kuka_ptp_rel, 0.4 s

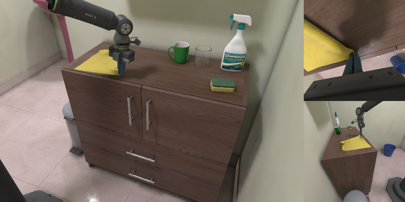R joints 40 57 60 5 68 -33, 541 -410 541, 0 11 -99, -16 -98 -11, 2. Camera -261 -879 1042, 75 29 -59, 36 -93 0

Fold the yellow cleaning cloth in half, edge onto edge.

PTP_REL {A1 0.21, A2 0.40, A3 -0.17, A4 0.03, A5 -0.58, A6 0.06}
GRIP(0.0)
